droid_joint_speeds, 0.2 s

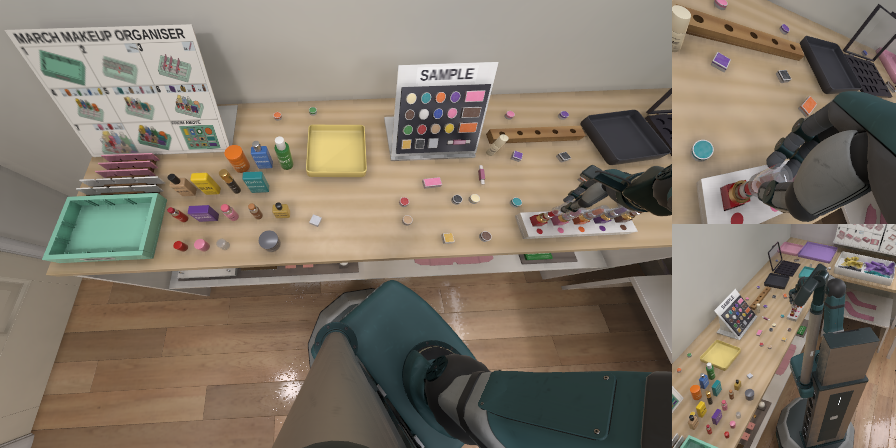R joints -7 5 118 25 1, 536 72 124, -8 0 -100, 99 11 -8, 13, tips 15 33 124, 22 61 125, 4 62 125. Torso joints 480. Base. Head 52 69. Camera -25 217 606, 23 28 -93, 78 -62 0

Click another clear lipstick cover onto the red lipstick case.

[-0.01, 0.01, 0.03, -0.04, 0.00, 0.99, 0.000, 0.000, 0.000, 0.000, 0.000, 0.000, 0.000, 0.000, 0.000, 0.000, 0.000, 0.000, 0.00, 0.00, 0.00]
